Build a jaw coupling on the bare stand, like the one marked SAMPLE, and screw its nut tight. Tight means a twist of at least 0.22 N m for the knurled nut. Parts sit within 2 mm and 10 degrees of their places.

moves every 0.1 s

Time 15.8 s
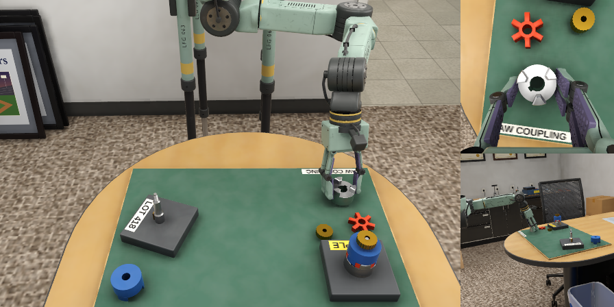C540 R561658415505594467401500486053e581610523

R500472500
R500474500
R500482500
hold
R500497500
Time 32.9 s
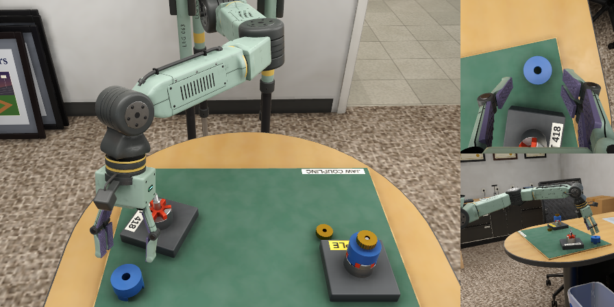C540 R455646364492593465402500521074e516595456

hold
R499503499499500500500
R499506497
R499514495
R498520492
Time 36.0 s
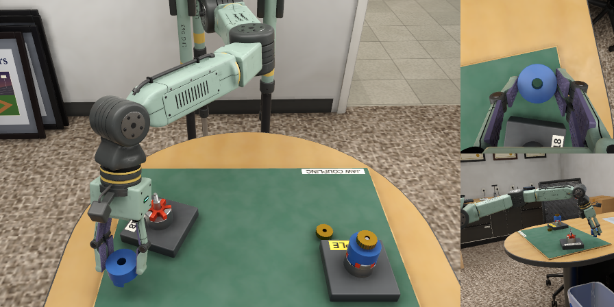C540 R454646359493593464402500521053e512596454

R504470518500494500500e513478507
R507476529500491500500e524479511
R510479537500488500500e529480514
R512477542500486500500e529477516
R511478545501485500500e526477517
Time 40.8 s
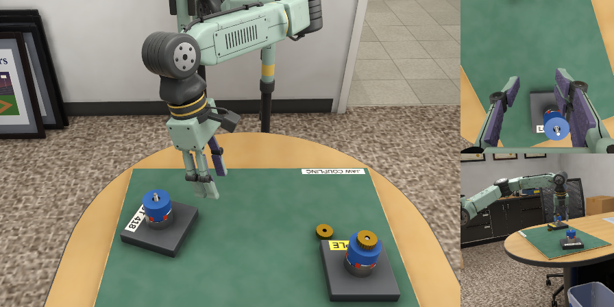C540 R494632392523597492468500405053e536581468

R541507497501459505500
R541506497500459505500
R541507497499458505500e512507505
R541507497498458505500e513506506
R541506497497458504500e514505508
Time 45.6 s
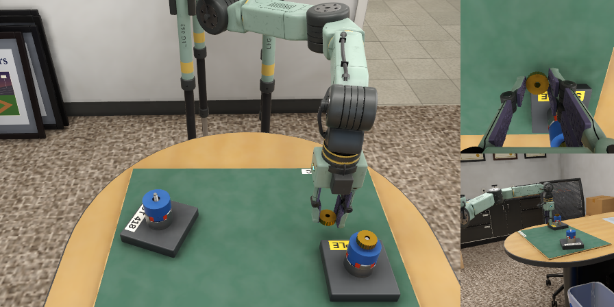C540 R547651388500600501600500499033e555595478

hold
R496499500500497500500e499495501
R491497500500493500500
R479493501500484500500
R466489502499475500500
R456487502500468500500e492488496
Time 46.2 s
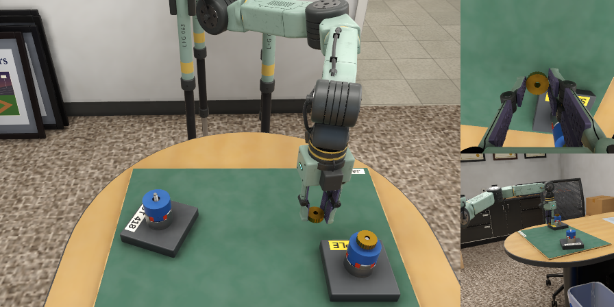C540 R539648388500600500598500520033e554592478

R452486503500463500500e489485494
R449485503500461500500e486484492
R448485503500461500500
R449485502500461501500
R448485502500461501500e481487490
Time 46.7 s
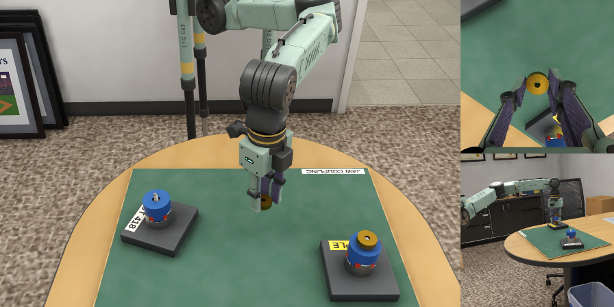C540 R513641390501600500563500578033e547585473

R450485502500461500500e478484490
R448484503500460500500e476485489
R449484503500460500500e475487489
R450486503500462500500e473486490
R449487502500461500500e470486490
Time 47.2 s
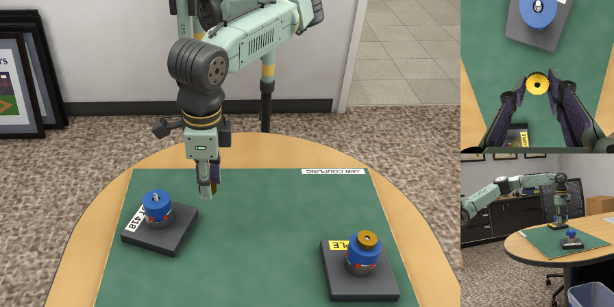C540 R486633392500600500498500600033e534577468

R450491502499462500500e471489490
R454502502499464500500e474495490
R460512502500469500500e477500491
R472512502500479501500
R485507501500488501500
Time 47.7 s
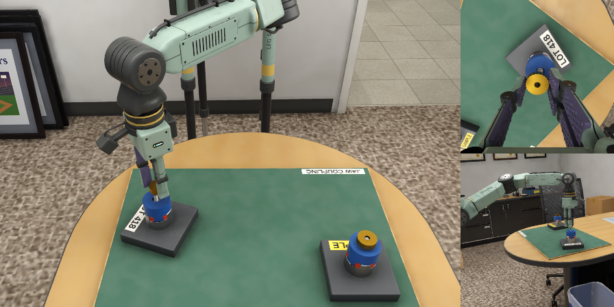C540 R465634393501600501447500585033e521575463

hold
R499500500
hold
hold
R500502500500501500500
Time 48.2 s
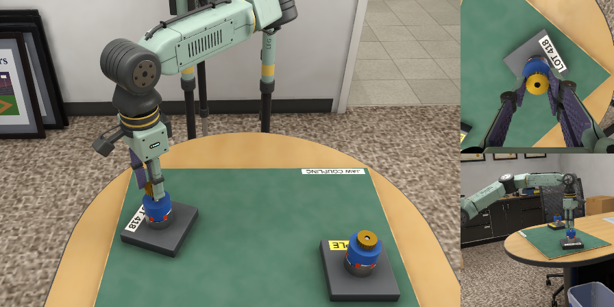C540 R463635393500600500441500581033e520575463

R500504500500502500500
R500507500
R500507500
R500507500
R500505500
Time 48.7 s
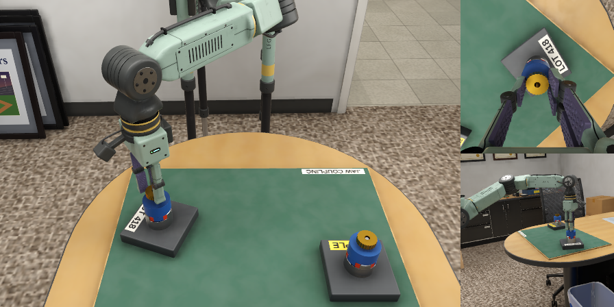C540 R463638393500600500443500582033e521577462

hold
hold
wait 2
R499501500500523500500
R499501500500546500500e503507499
R500501500500557500500
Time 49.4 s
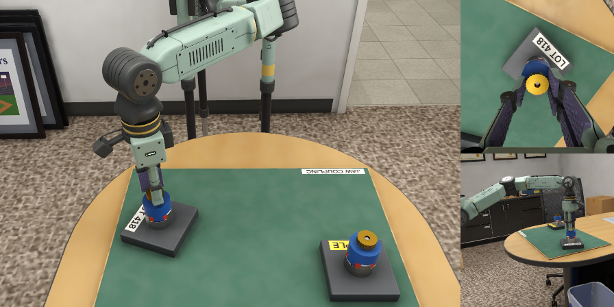C540 R463639393500600500471500596033e522579462

R500501500500558501500e503508498
R500501500500559501500
R500501500500559500500e502508498
R500501500500558500500
R500501500500557500500e502506499
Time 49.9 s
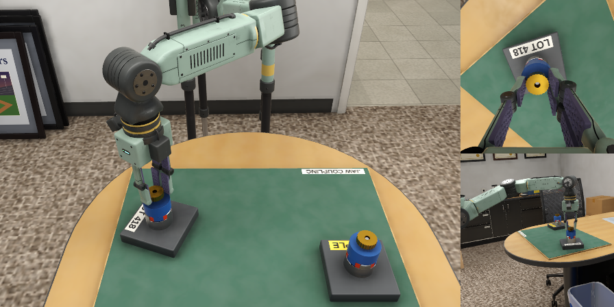C540 R463639393500600500568500574033e523583461

R500501500500559500500
R500501500500559500500
R500501500500558500500e501507498
R500501500500558500500
R500501500500558500500e501505499
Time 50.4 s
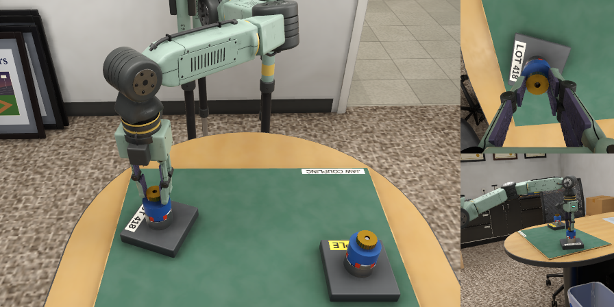C540 R463639393500600500598500479033e524587460

R500501500501558500500
R500501499501558500500e500507499
R500501499500558500500
R500501499500558501500e501505499
R500501499500557501500
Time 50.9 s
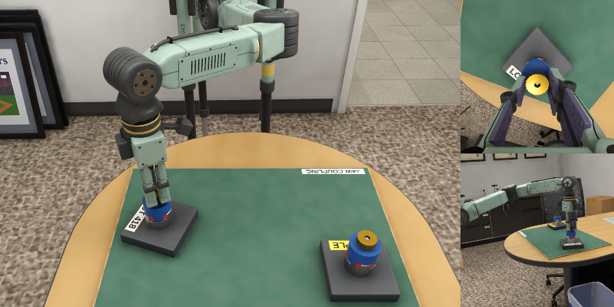C540 R463639393500600500531500405033e524590459

R500501499500559500500e500504499
R500501499500558500500
R500501499500559500500e499503499
R500501499500558500500
R499501499500558500500e499503499
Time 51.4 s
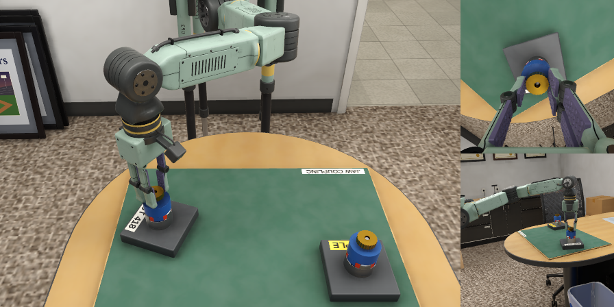C540 R463639393500600500433500426033e524592459

R499501499500557500500
R499501499500558500500e499503499
R499501499500559500500
R499501499500559500500e499502499
R499501500500555500514
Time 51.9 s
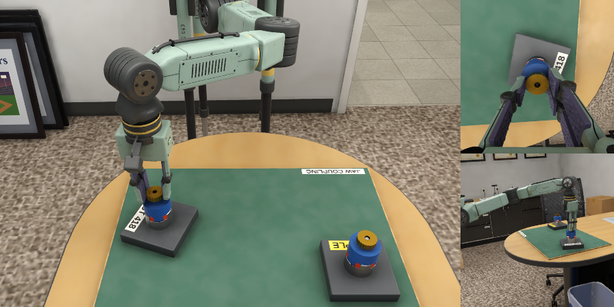C540 R463639393500600500402500520033e524594458

R499501500500535500509
hold
hold
R501499500500496500500
R501500499500477500500e500495501
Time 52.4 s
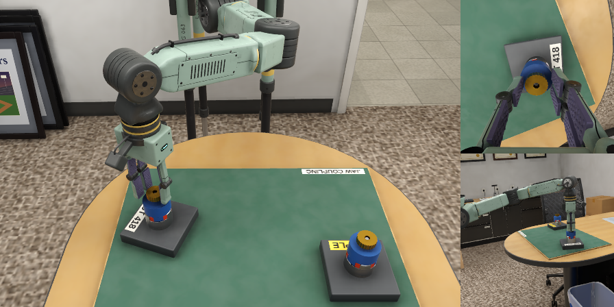C540 R463639393500600500412500547042e524595458

R501500499500456500500
R500500500500444500500
R500500500500441500500e499496500
R500500500500442500500
R500499500500441500500
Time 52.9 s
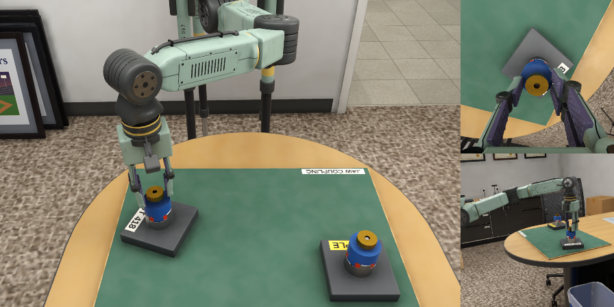C540 R463639393500600500409500458042e524593458

R500500501500442500500e500497500
R500500500500443500500
R500500500500442500500e500493501
R500500500500441500500
R501500500500441500500e500494501
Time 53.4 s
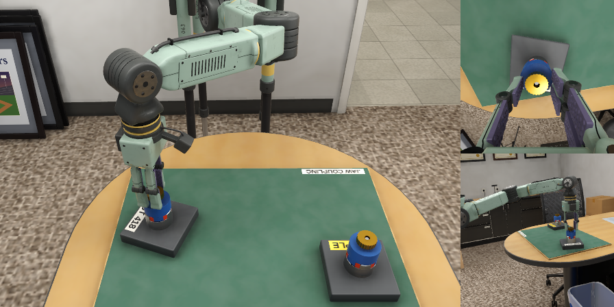C540 R463639393500600500491500400042e524591459

R500500501500442500500
R500500501500442500500e500495501
R500499500500443500500
R500500500500442500500e499493501
R500500500500442500500
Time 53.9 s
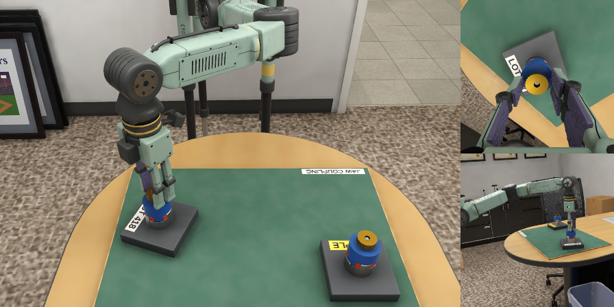C540 R463639393500600500581500441042e524589459

R499500500500442500500e499492502
R500500500500442500500
R500500500500442500500e499492502
R500500500500441500500
R500499500500441500500e499491502
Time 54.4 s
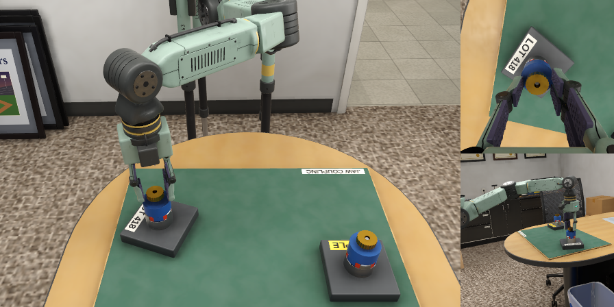C540 R463639393500600500592500540042e523585460

R499499500500441500500
R500500500500442500500e498491502
R500501500500442500500
R500500500500441500500
R500499500500446500500e498491502
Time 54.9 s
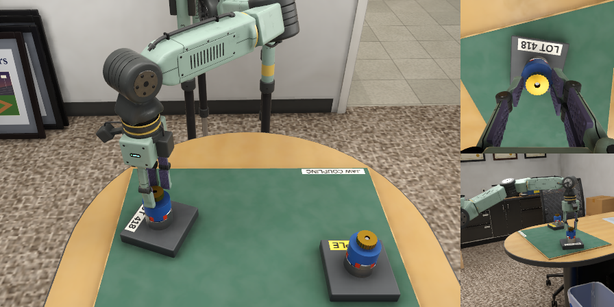C540 R463639393500600500511500599042e522581461

R500500500500465500500
R500500500499486500500
hold
R500500500500500500481
R500499500
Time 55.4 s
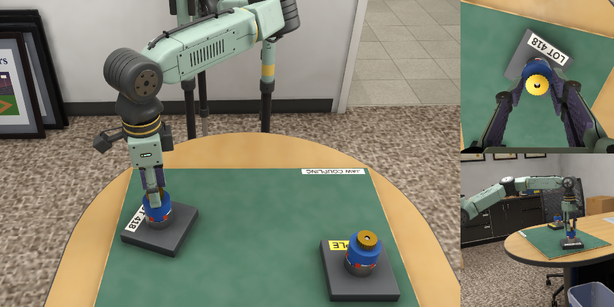C540 R463639393500600500480500598040e522579462

hold
hold
hold
hold
hold
hold
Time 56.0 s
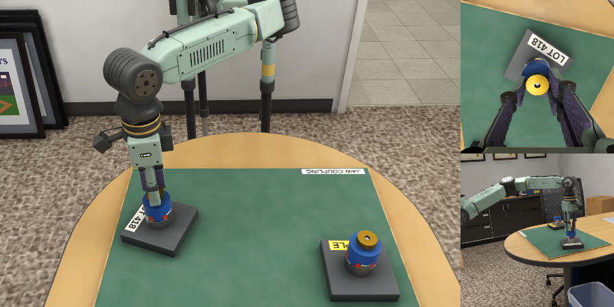C540 R463639393500600500480500598033e522579462

R500500500500523500500
R500500500500547500500e501507498
R500500500500558500500
R500500500500558500500e501507498
R500500500500558500500
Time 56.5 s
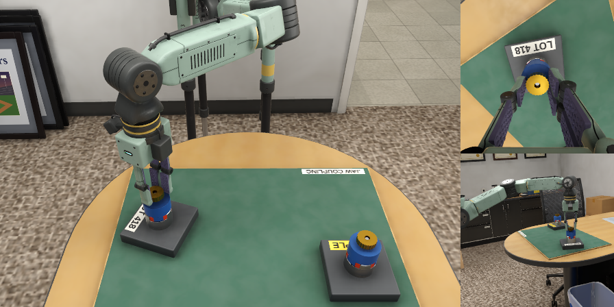C540 R463639393500600500559500581033e523583461

R501500500500558500500e501507498
R501500500500559500500
R501500500500558500500e501506498
R500500499500558500500
R500500499500557500500e499505498
